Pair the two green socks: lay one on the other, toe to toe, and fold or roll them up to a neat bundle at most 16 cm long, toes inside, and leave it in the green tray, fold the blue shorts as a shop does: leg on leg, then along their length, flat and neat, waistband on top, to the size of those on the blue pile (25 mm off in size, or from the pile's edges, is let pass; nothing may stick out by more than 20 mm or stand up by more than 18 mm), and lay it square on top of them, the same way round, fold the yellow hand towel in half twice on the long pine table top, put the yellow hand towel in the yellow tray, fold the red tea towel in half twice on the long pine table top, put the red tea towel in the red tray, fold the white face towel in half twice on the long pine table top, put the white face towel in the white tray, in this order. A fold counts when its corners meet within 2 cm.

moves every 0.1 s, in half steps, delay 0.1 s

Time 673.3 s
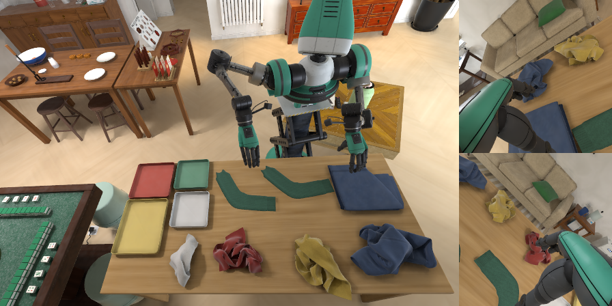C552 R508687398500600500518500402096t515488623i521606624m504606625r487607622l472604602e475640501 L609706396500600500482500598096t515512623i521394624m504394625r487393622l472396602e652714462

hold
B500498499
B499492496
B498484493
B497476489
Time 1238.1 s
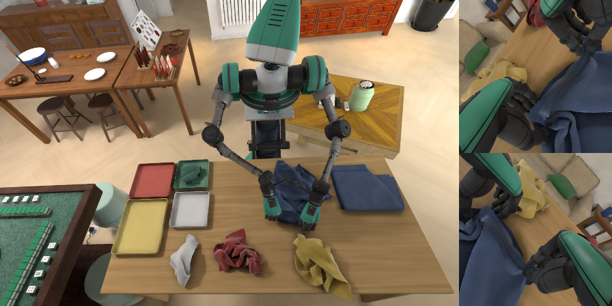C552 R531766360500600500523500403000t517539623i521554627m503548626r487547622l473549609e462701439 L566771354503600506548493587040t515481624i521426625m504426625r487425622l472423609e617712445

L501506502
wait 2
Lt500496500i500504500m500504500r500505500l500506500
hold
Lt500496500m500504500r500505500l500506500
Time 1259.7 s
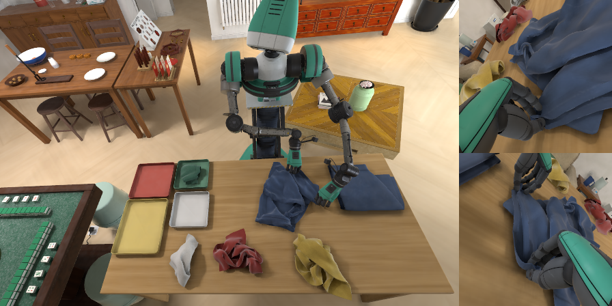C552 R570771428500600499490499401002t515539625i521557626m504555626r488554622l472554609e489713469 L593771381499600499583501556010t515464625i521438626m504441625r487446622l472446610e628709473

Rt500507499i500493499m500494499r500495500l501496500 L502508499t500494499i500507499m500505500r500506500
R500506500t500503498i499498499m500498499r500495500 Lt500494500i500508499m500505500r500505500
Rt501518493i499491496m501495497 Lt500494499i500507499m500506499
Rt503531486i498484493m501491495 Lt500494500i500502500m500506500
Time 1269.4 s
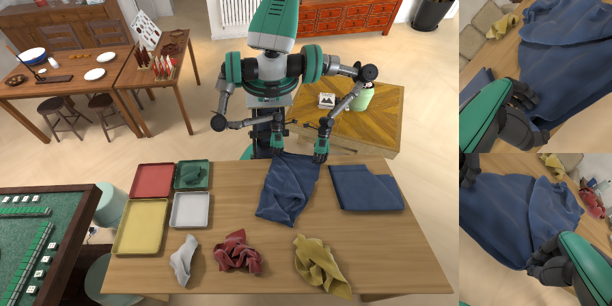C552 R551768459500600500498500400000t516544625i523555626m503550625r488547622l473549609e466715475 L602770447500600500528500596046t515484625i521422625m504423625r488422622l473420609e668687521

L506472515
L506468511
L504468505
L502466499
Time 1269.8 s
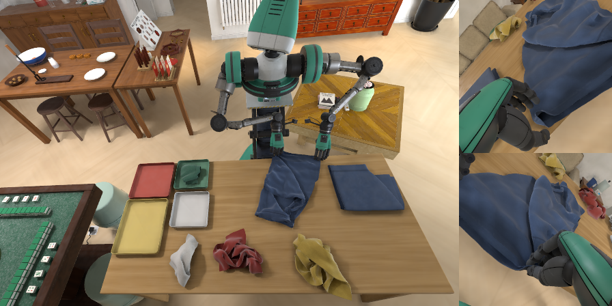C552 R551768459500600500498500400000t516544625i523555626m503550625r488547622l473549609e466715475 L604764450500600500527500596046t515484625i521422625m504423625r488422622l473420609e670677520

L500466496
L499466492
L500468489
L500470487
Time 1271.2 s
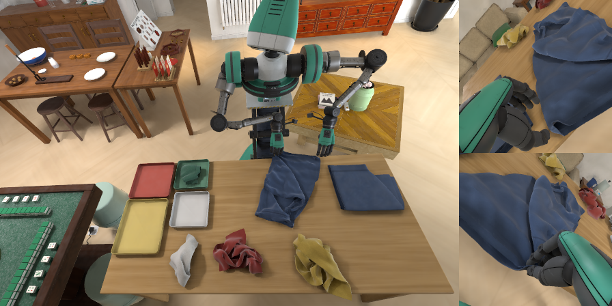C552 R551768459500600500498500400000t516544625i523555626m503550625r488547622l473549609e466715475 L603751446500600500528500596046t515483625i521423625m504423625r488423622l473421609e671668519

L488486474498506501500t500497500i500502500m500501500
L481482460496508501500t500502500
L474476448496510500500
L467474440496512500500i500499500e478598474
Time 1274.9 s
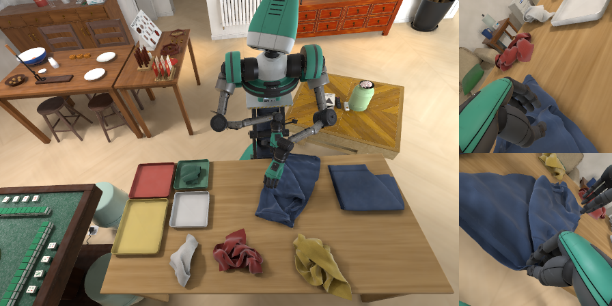C552 R551768459500600500498500400000t516544625i523555626m503550625r488547622l473549609e466715475 L529755402499600499556501583029t515473624i521430625m504429625r488428622l473426609e610719475

L496526500
L500526500500500500500
L500524500
L498522501
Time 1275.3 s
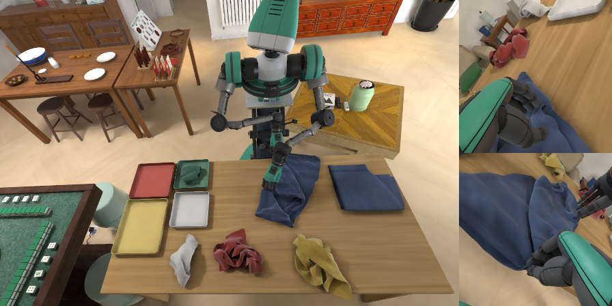C552 R551768459500600500498500400000t516544625i523555626m503550625r488547622l473549609e466715475 L528761402500600500556500583034t515478625i521429625m504428625r488428622l473426609e608720475

L498522501
L501518502
L501512502
L500508500
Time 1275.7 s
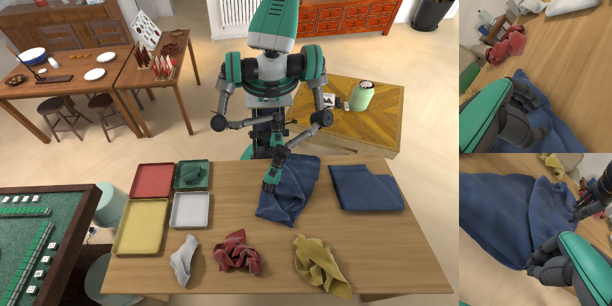C552 R551768459500600500498500400000t516544625i523555626m503550625r488547622l473549609e466715475 L528766402500600500556500583034t515478625i521429625m504428625r488428622l473426609e607722476

L500506500
hold
hold
hold
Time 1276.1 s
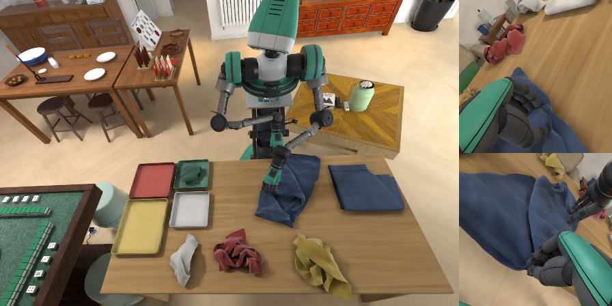C552 R551768459500600500498500400000t516544625i523555626m503550625r488547622l473549609e466715475 L528767402500600500556500583035t515478625i521429626m504428625r488428622l473426609e607722477

Lt500494500i500506500m500505500r500505500l500505500
hold
Lt500494500i500506500m500505500r500505500l500505500
Lt500495500i500506500m500505500r500505500l500505500
Lt500495500i500506500m500505500r500505500l500505500
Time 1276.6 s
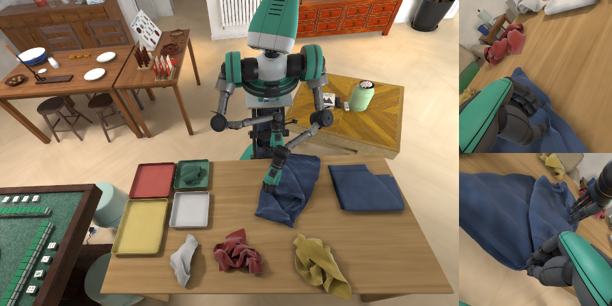C552 R551768459500600500498500400000t516544625i523555626m503550625r488547622l473549609e466715475 L528767402500600500556500583023t515472625i521435626m504433625r488433622l472431609e607722477

Lt500495500i500506500m500505500r500505500l500505500
Lt500495500i500506500m500506500r500505500l500505500
Lt500495500i500506500m500505500r500505500l500505500
Lt500494500i500506500m500506500r500505500l500505500
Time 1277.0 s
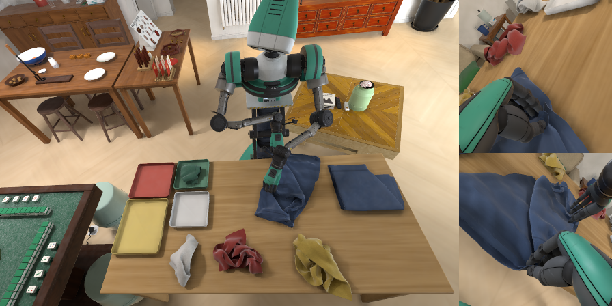C552 R551768459500600500498500400000t516544625i523555626m503550625r488547622l473549609e466715475 L528767402500600500556500583011t515467625i521442626m504440626r488439622l472437609e607722477

Lt500494500i500507500m500506500r500505500l500505500
Lt500494499i500507499m500506499r500505500l500505500
Lt500494499i500507498m500506499r500505500l500505500
Lt500493499i500506498m500506499r500506500l500505500
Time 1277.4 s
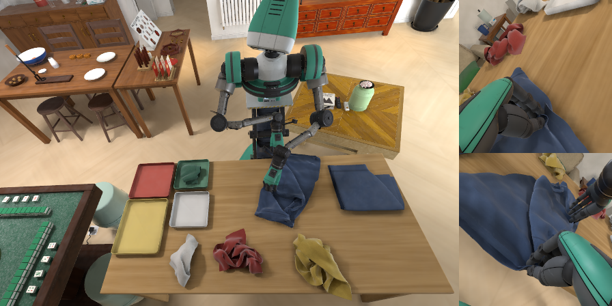C552 R551768459500600500498500400000t516544625i523555626m503550625r488547622l473549609e466715475 L528767402500600500556500583000t515462625i521448626m504447625r488445622l472444609e607722477

Lt500494500i500504499m500505500r500506500l500505500
Lt501498499i499502499m500505500r500505500l500505500
Lt502483494i498510497m500504498
Lt504469487i497517493m501508496
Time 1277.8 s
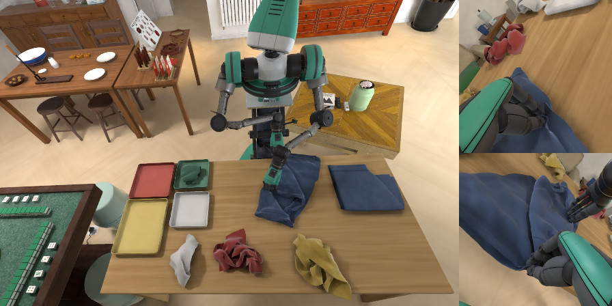C552 R551768459500600500498500400000t516544625i523555626m503550625r488547622l473549609e466715475 L528767402500600500556500583000t514463626i521449626m504450626r488452622l472450609e607722477

Lt506459480i498521490m501509494
L501498502t505461480i496521490
L503494501t506463481i493518491m501511494
L505488502i496520490e511494496
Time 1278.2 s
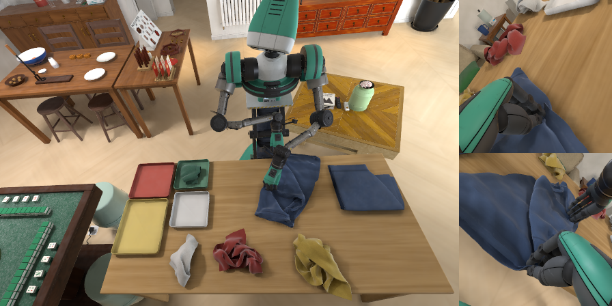C552 R551768459500600500498500400000t516544625i523555626m503550625r488547622l473549609e466715475 L528767402500600500556500583000t512456624i522450625m502449626r488453622l472451609e607722477

L510482503
L513474506
L515468507
L515466507
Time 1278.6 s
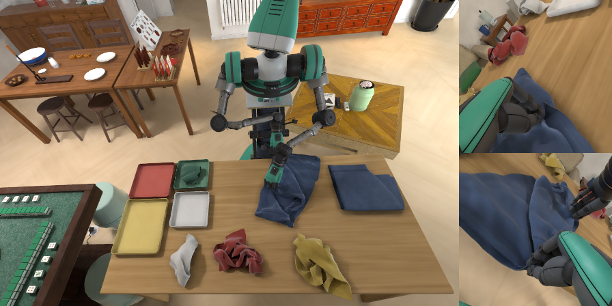C552 R551768459500600500498500400000t516544625i523555626m503550625r488547622l473549609e466715475 L530763403500600500556501583000t511455624i522451625m501449626r488453622l472451609e610721476

L517466506
L515466507
L515466507
L513470506
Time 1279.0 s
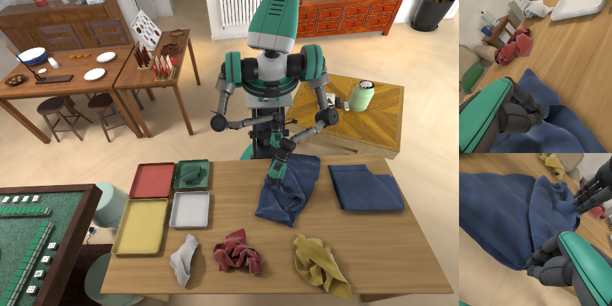C552 R551768459500600500498500400000t516544625i523555626m503550625r488547622l473549609e466715475 L534756404500600499556501583000t511455624i522451625m501449626r488453622l472451609e614720476

L512474504i497520490
L510480503
L507486502
hold
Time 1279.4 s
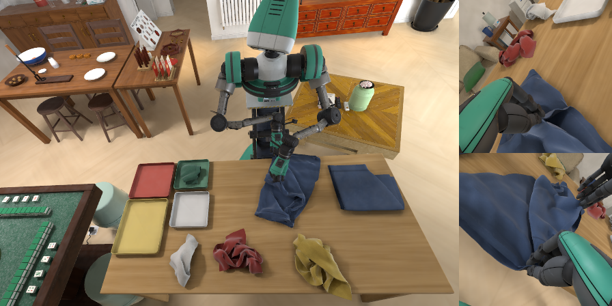C552 R551768459500600500498500400000t516544625i523555626m503550625r488547622l473549609e466715475 L536751405500600500556500583000t511455624i522452625m501449626r488453622l472451609e616719476

hold
hold
L501498502
hold
hold
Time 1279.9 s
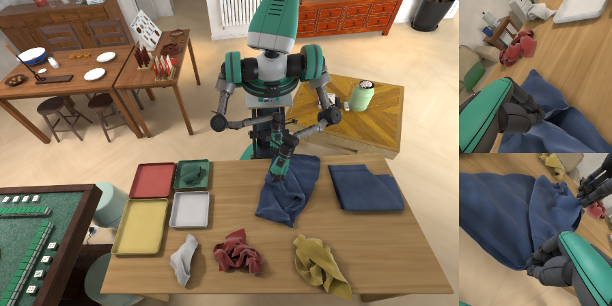C552 R551768459500600500498500400000t516544625i523555626m503550625r488547622l473549609e466715475 L537750405500600500556500583000t511455624i521452625m501449626r488453622l472451609e617719476

hold
L504496500
L510488503
L519478506
L529470508500498500500
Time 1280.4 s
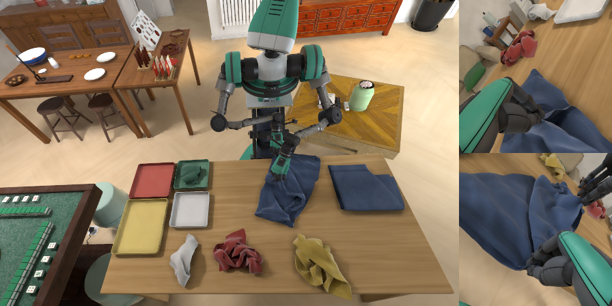C552 R551768459500600500498500400000t516544625i523555626m503550625r488547622l473549609e466715475 L538748406500600500556500583000t511455624i521452625m501449626r488453622l472451609e618718476

L538462511
L545460513500498500500
L549462516500498500500
L549466518502496499500
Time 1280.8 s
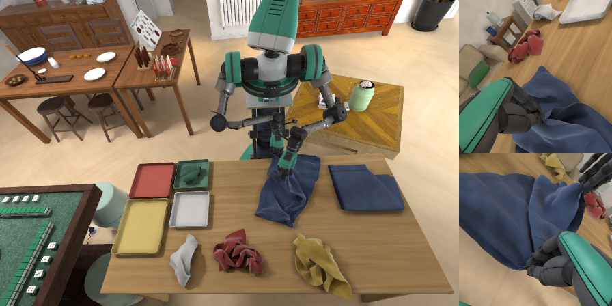C552 R551768459500600500498500400000t516544625i523555626m503550625r488547622l473549609e466715475 L547741408500600499555501584000t511455624i521452625m501449626r488453622l472451609e624717477

L547472519
L546478519502498499500
L548482520500498500500
L550486520500496500500
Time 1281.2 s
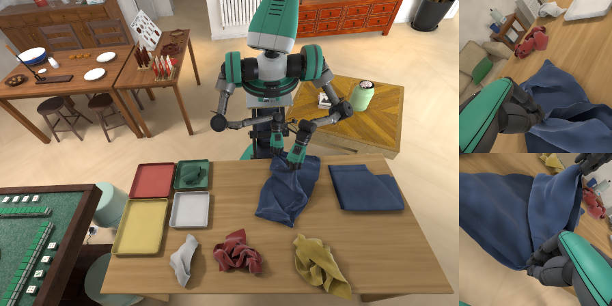C552 R551768459500600500498500400000t516544625i523555626m503550625r488547622l473549609e466715475 L557735412500600500553500585000t511455624i521452625m501449626r488453622l472451609e632715481

L551492522
L550500524502496499500e546484532
L551508528e549484539
L554512529500496500500
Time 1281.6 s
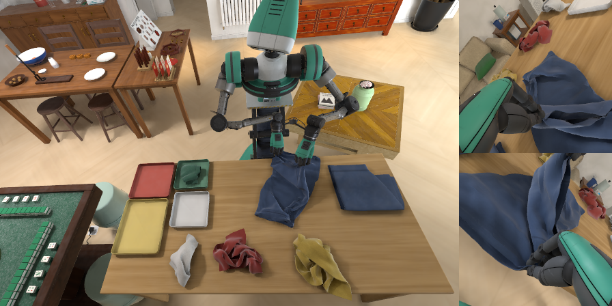C552 R551768459500600500498500400000t516544625i523555626m503550625r488547622l473549609e466715475 L568734417500600500550500586000t511455624i521452625m501449626r488453622l472451609e642713487

L553518534500496500500
L552520536500496500500
L551524539500494500500
L549528539
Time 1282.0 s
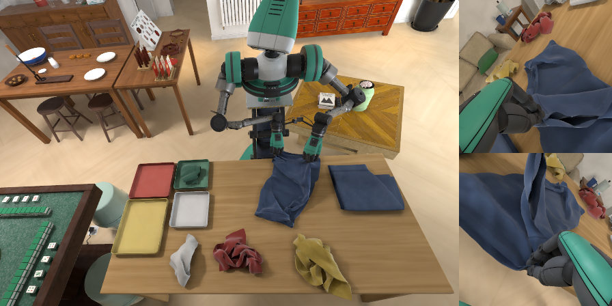C552 R551768459500600500498500400000t516544625i523555626m503550625r488547622l473549609e466715475 L579738424500600499548501588000t511455624i521452625m501449626r488453622l472451609e652709498

L546530538502496499500
L543532535502494499500
L540532532500494500500
L535532530500494500500
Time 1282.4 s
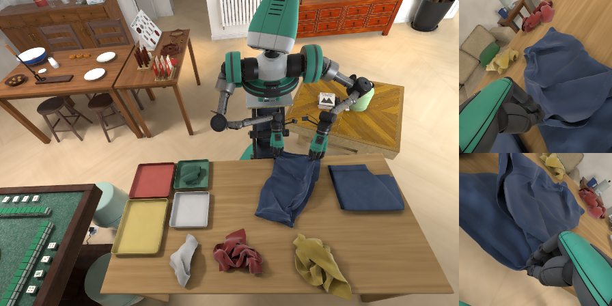C552 R551768459500600500498500400000t516544625i523555626m503550625r488547622l473549609e466715475 L589745432500600500544500590000t512455624i521452625m501449626r488453622l472451609e661702510

L532534529500494500500
L530536529500494500500
L529538527500492500500
L528538528502492499500
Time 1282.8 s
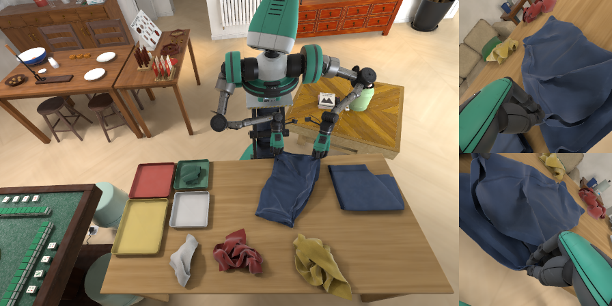C552 R551768459500600500498500400000t516544625i523555626m503550625r488547622l473549609e466715475 L596752438500600500541500591000t512455624i521452625m501449626r488453622l472451609e667692518

L525538527502494499500
L522538524500494500500
L518536521
L516532520
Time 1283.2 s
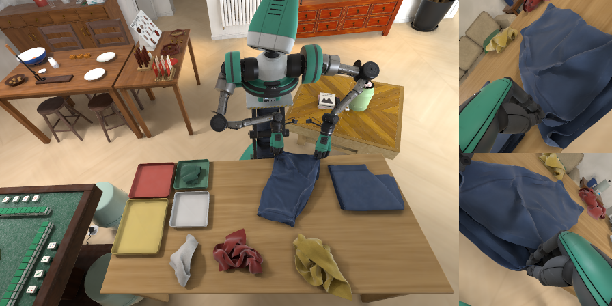C552 R551768459500600500498500400000t516544625i523555626m503550625r488547622l473549609e466715475 L601761443500600500536500593000t512455624i521452625m501449626r488453622l472451609e669685521

L513526517500498500500
L509520514
L508516510
L505512507
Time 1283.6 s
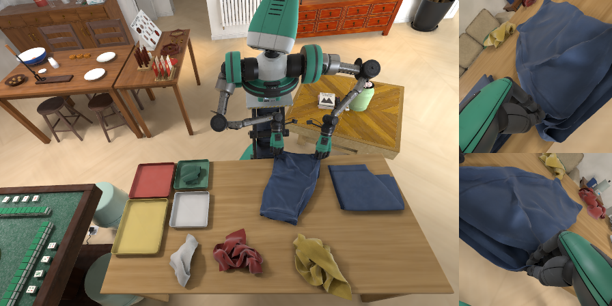C552 R551768459500600500498500400000t516544625i523555626m503550625r488547622l473549609e466715475 L603766446499600500536500593000t512455624i521452625m501449626r488453622l472451609e669683522

L503508503
L503504501
L501502502
hold
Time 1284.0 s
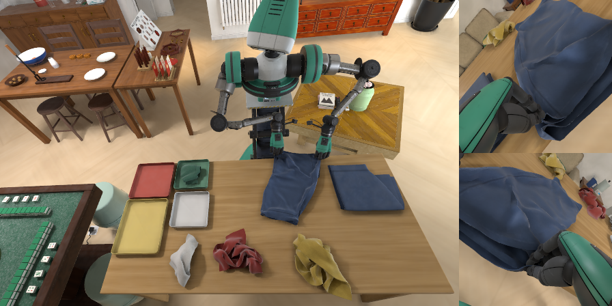C552 R551768459500600500498500400000t516544625i523555626m503550625r488547622l473549609e466715475 L604768447499600500536500593000t512455624i521452625m501449626r488453622l472451609e669683522

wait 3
R499500498 L501500502
R499502498 L501502502
R499506496 L501504502
R498508494 L501506504
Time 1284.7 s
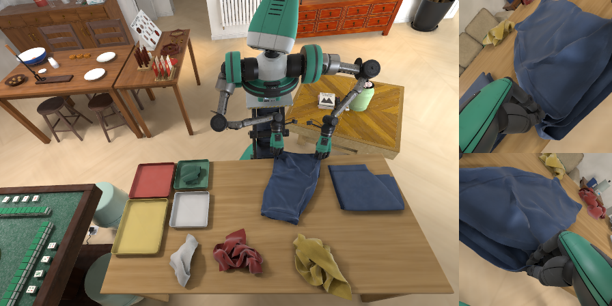C552 R551769459500600500498500400000t516544625i523555626m503550625r488547622l473549609e466715475 L604768447499600500536500593000t512455624i521452625m501449626r488453622l472451609e669683522

R498508494 L501506504
R498506494 L501506504
R498506494
L501504502
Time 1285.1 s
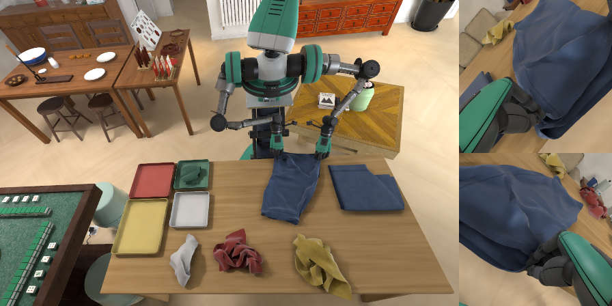C552 R550770458500600500498500400000t516544625i523555626m503550625r488547622l473549609e465715475 L604769448500600500536500593000t512455624i521452625m501449626r488453622l472451609e669683522

R499502498
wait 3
Ri496478490m502492495 Lt508466482
Rt502521489i497488494m501500498r499507501l498507501 Lt506479490i498508496m503504497r499493501l498494501
Rt500495498i498507499m501513500r499517501l497518502 Lt504506499i500488501m502488500r499483501l498484502
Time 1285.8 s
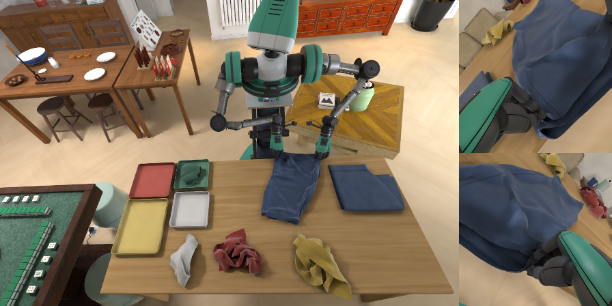C552 R550771457500600500498500400000t516544625i523555626m503550625r488547622l473549609e465715475 L604769448500600500536500593000t512455624i521452625m501449626r488453622l472451609e669684522

Rt499475500i498517499m500525501r499526500l499525501 Lt503526501i500475501m501481500r499474500l500473500
Rt499471500i499520499m501523501r500521500 Lt504530501i500475501m501482499r500478500
Rt499474501i500517500m500517501r501510499 Lt503526500i500478499m501484499r502488498
Rt500490500i500511500m500506500r501507499l501507498 Li500491499r501493499l502494499
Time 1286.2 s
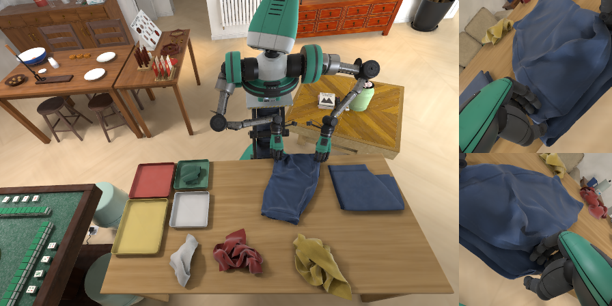C552 R550771457500600500498500400036t515522624i521572625m504573625r487572622l471574611e465715475 L604770448500600500535500593033t515477625i521429626m503430625r487428622l471425610e669684522

Rt500498500i500506500 Lt501508499m501493500
hold
Rt500501500m500499500 Li500501500
Lt500500501i500499500r500502500l500501500
Ri500499500 Lt500492500i500502500m500501500r500505500l500504500
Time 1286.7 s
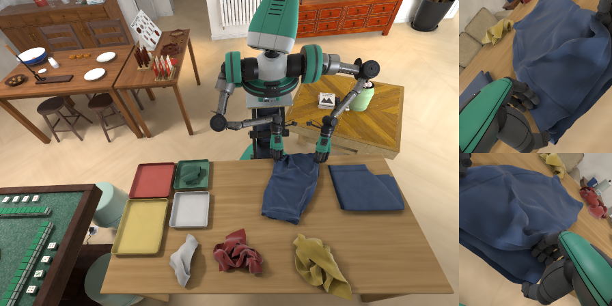C552 R550771457500600500498500400046t515517624i521580625m504577626r488577621l472579609e465715475 L604770448500600500535500593048t515486624i521423625m504423625r488423621l473421609e669684522

Lt501484499i500505500m500503500
Ri500498500 Lt501479496i500509499m500505499
Lt501485497m500505499r500502500l500503500
Ri500498500 Lt500495499m500505499r500504500l500504500
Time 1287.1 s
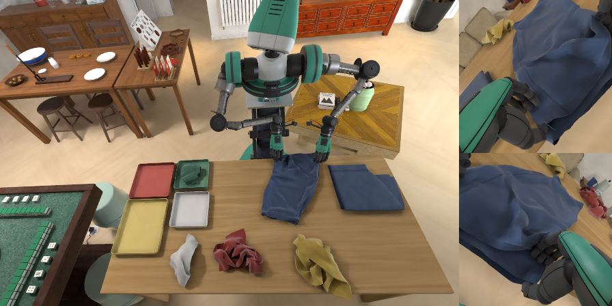C552 R550771457500600500498500400045t515517624i521578625m504576626r488577621l472579609e465715475 L604770448500600500535500594032t516473623i521428625m504425625r488428621l473425609e669684522

Lt499503501i500501500m500503500r500505500l500505500
R499498503500498500500 L501496502t499515503i500494501m500497501r500496500l500496500
R498494505500496500500 L504494505t499516502i500492501m500494501r500492500l500493500
R493490511500496500500 L507488508t499513502i500493501
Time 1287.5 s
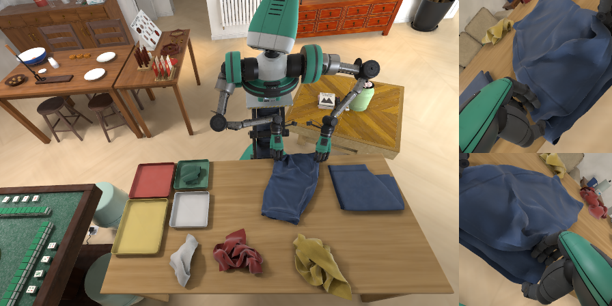C552 R550771458500600500498500400044t515517624i521576625m504576626r488577621l472579609e465715475 L604769448500600500535500594026t516470622i521431624m504429624r488431621l473429609e669683522

R491486516500494500500 L506482511t500506501
R489480517500492500500 L506476511
R489476515500490500500 L507472508l500499500
R488474509500490500500 L506472504
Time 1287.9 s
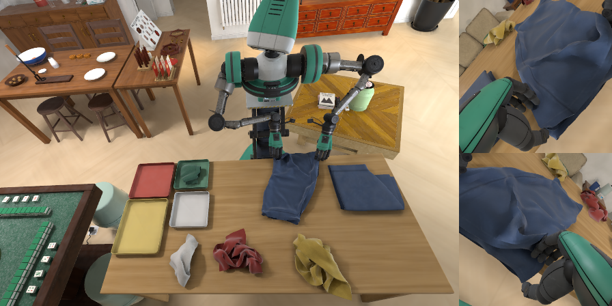C552 R548768460500600500503500400044t515517624i521576625m504576626r488577621l472579609e462714476 L605766450500600500535500594044t515482624i521424625m504423625r488423621l473422609e670674520

R489474504500490500500 L503474503t500502500
R489472500500490500500 L500474500
R490472497500490500500e480476492 L501474497
R489472493500490500500e479474491 L502474495
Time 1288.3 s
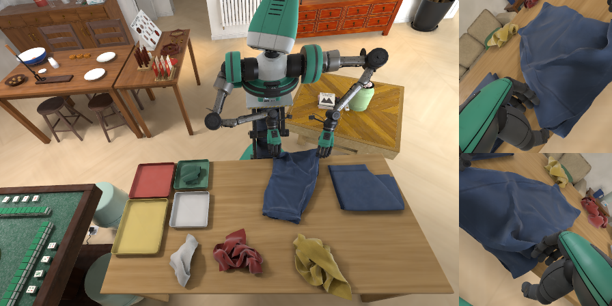C552 R546762462500600500511500401044t515517624i521576625m504576626r488577621l472579609e458711475 L606760450500600500535500593044t515482624i521424625m504423625r488423621l473421609e670664517

R489470493500490500500 L501474491
R489470489502490499500 L500476489t499502500
R491470486500490500500 L500476487
R493474486500490500500 L501480487
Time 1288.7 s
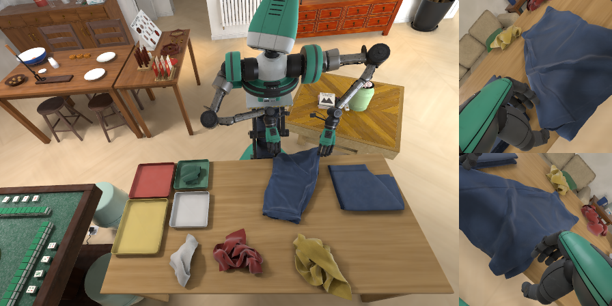C552 R544756460500600500518500402044t515517624i521576625m504576626r488577621l472579609e454706474 L606755449500600500535500594044t515483624i521424625m504423625r488423621l473421609e669658516

R495478487500492500500 L502486489
R498486490501494502500 L503490490
R500490494
R499496496 L501496497t499500500
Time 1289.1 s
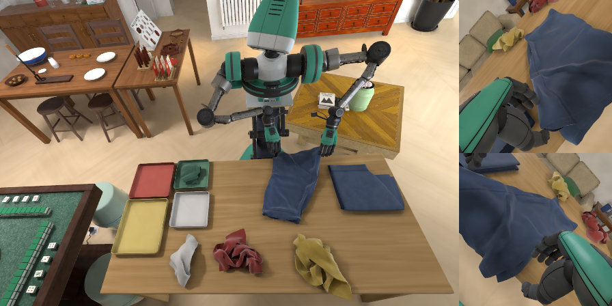C552 R543752457500600500524500403044t515517624i521576625m504576626r488577621l472579609e451702474 L607752446500600500535500593045t515484624i521424625m504423625r488423621l473421609e669656515

L500498500
hold
hold
hold
hold
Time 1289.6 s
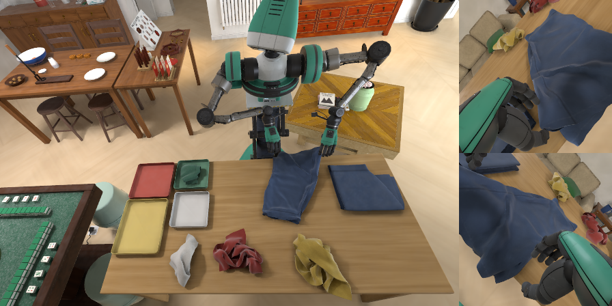C552 R542751457499600500524500403044t515517624i521576625m504576626r488577621l472579609e451702473 L607751446500600500535500594045t515483624i521424625m504423625r488423621l473421609e669656515

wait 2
L500502500t500497500i500503500m500502500r500503500l500502500
L499508503t500491500i500508500m500508500r500508500l500508500
L498514507t500498500i500502500m500502500r500506500l500506500
L495520510498500501500t501490498i500505499m500502500r500505500l500506500
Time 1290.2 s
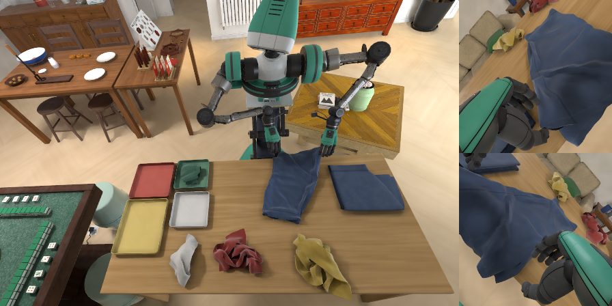C552 R542751457499600500524500403044t515517624i521576625m504576626r488577621l472579609e451702473 L607752446500600500535500594039t515480624i521427625m504426625r488426621l473424609e669657515

L493526511496500501500t500499500i500502500m500501500r500501500l500501500
L496530512t500497500i500504500m500504500r500504500l500504500
L497532514498500501500t499499501i500503501m500504501r500504500
L494530513496500501500t500497500i500504500m500504500l500503500
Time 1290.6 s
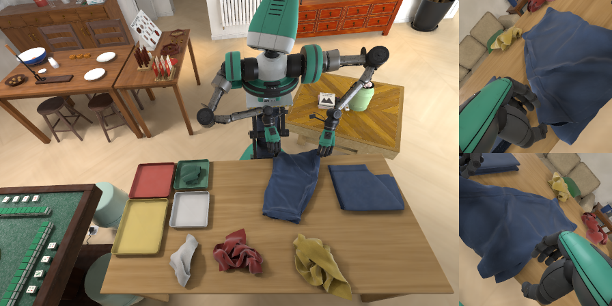C552 R542751457499600500524500403044t515517624i521576625m504576626r488577621l472579609e451702473 L606758448499600498535502594030t515475624i521431625m504429625r488431621l473429609e670663517

L492528514496500501500i500502500m500501500r500503500l500503500
R500498500 L492526514496500500500t501484496i500509498m500505499r500504500l500505500
L492524512496500500500t500499500i500501500m500502500r500499500l500501500
L492524512496500501500t500495499i500503499r500503500l500503500
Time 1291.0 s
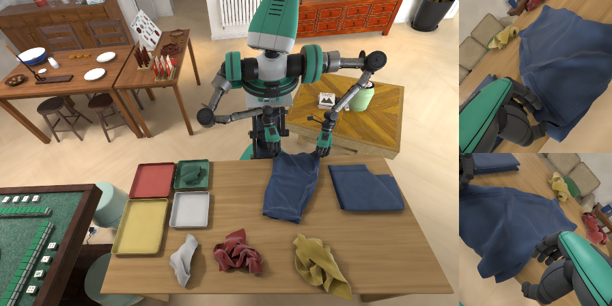C552 R542751457499600500524500403044t515517624i521576625m504576626r488577621l472579609e451702473 L604764451498600496535505593021t515470624i521436625m504433625r488436621l472433609e671670519

L493522511t499508502i500496501r500498500l500497500
L496520508498500501500t500505501
L497516503
L498514501
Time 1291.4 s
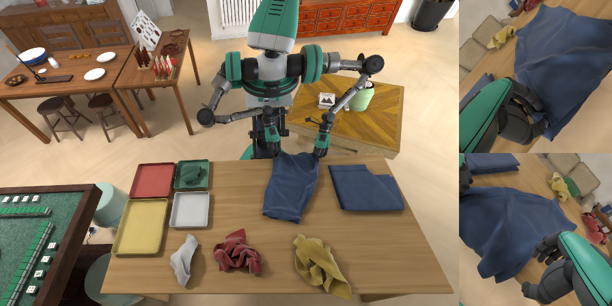C552 R542751457499600500524500403044t515517624i521576625m504576626r488577621l472579609e451702473 L603769453498600494535507593020t515469624i521436625m504434625r488435621l472433609e670675521

L503514501t500502501
L502510499
L501508502m499500501
L500504500t501502500
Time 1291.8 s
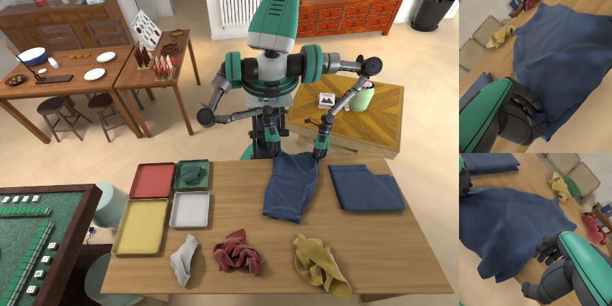C552 R542751457499600500524500403044t515517624i521576625m504576626r488577621l472579609e451702473 L603771453498600493535507593022t515471625i521434626m504435625r488435621l472432609e670678522

Lm499499501
R500500500
Lr500499500
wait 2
Lt499514500
Lt497528500
Lt496525501
